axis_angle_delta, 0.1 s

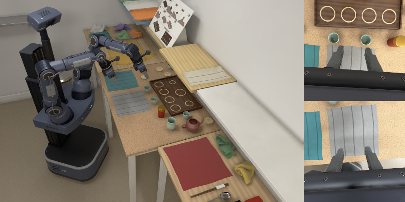R 426 30 1030, 35 25 -91, 58 -81 0, 46. L 594 152 1030, 35 25 -91, 58 -81 0, 46. Base. Camera 989 -1188 1993, -19 73 -65, 96 28 3

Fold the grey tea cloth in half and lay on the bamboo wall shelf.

right position: 0.0 0.1 -2.1; rotation: 0.49 -0.68 0.54 0.1
left position: 0.0 0.0 -2.1
base: 0.0 0.0 0.0
